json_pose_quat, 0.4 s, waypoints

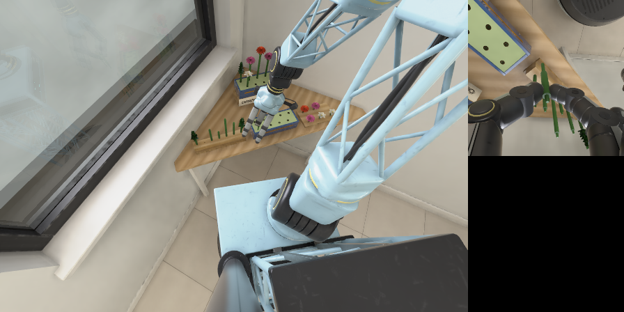R 460 5 1015, 4 15 -99, -83 55 5, 3, tips 0 -14 175, 30 99 175, 0 12 177, -30 99 175. Camera 0 193 1667, 42 -7 -90, -16 -99 0
{"arm": {"position": [0.460, 0.005, 1.015], "rotation": [0.053, -0.469, 0.880, 0.058], "gripper": 0.003, "thumb": [0.000, -0.014, 0.175], "index": [0.030, 0.099, 0.175], "middle": [0.000, 0.012, 0.177], "ring": [-0.030, 0.099, 0.175]}}

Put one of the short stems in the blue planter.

{"arm": {"position": [0.515, -0.152, 0.993], "rotation": [0.054, -0.378, 0.923, 0.050], "gripper": 0.000, "thumb": [0.000, 0.013, 0.160], "middle": [0.000, -0.030, 0.150]}}
